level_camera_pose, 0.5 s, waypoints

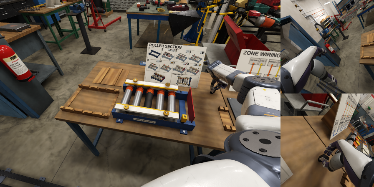R 536 600 627, 0 100 0, 98 0 20, 25, tips 15 27 124, 24 68 125, 7 67 125, -10 40 66, -21 39 59. L -530 169 88, -19 91 38, 41 42 -81, 96, tips 15 12 123, 21 -106 124, 4 -106 125, -13 -107 122, -28 -104 102. Base. Camera 654, 0 72 69, 100 0 0
R634650407500600500598500520025t500500500i500500500m500500500r500500500l500500500 L368542272481591538541542419096t500500500i500500500m500500500r500500500l500500500 B500500500

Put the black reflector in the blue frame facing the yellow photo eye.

R634652407500600500598500520027t500499500
